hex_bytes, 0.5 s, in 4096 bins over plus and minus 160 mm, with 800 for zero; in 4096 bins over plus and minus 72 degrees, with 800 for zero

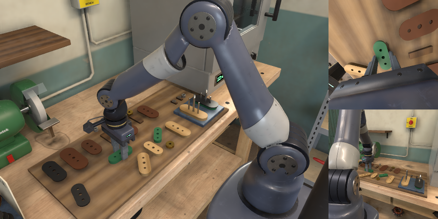R -143 625 642, 0 100 0, -71 0 71, 34. Base. Camera 1536, 0 58 82, 100 0 0

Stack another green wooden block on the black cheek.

7D78057518027FD80EFF8800800800
